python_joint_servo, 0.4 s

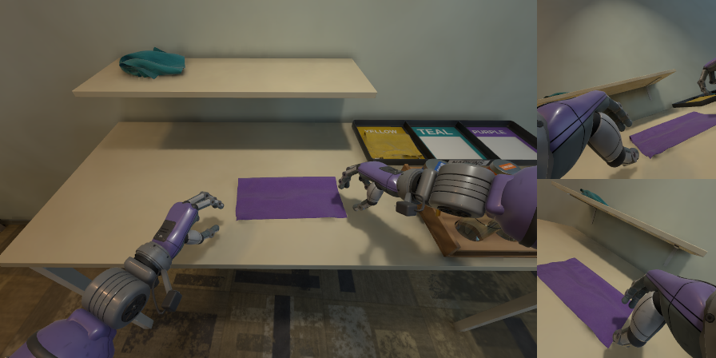R joints 107 70 -105 114 38 -24 61, 524 -202 878, 17 25 -95, 92 31 24, 46, tips 15 17 125, 24 78 125, 6 78 125, -10 40 66. L joints 11 32 -12 123 22 -12 22, 468 124 867, 59 -48 -65, -72 7 -69, 37, tips 14 -21 124, 24 -73 125, 7 -73 125, -10 -41 66. Torso joints 413. Base. Head 0 46. Camera 173 0 1295, 70 0 -72, 0 -100 0
right.servo_j([1.874, 1.216, -1.831, 1.995, 0.659, -0.411, 1.059])
right.gripper.move(0.046)
right.move_thumb(0.015, 0.017, 0.125)
right.move_index(0.024, 0.078, 0.125)
right.move_middle(0.006, 0.078, 0.125)
right.move_ring(-0.010, 0.040, 0.066)
left.servo_j([0.187, 0.555, -0.211, 2.143, 0.386, -0.216, 0.375])
left.gripper.move(0.037)
left.move_thumb(0.014, -0.021, 0.124)
left.move_index(0.024, -0.073, 0.125)
left.move_middle(0.007, -0.073, 0.125)
left.move_ring(-0.010, -0.041, 0.066)
torso.move(0.413)
base.move(0.000, 0.000, 0.000)
head.move(0.001, 0.799)

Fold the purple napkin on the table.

right.servo_j([1.947, 1.194, -1.894, 1.984, 0.735, -0.412, 0.995])
right.gripper.move(0.049)
right.move_thumb(0.015, 0.015, 0.125)
right.move_index(0.024, 0.079, 0.125)
right.move_middle(0.006, 0.079, 0.125)
left.servo_j([0.175, 0.556, -0.207, 2.148, 0.381, -0.199, 0.370])
left.gripper.move(0.038)
left.move_thumb(0.015, -0.021, 0.124)
left.move_ring(-0.010, -0.041, 0.065)
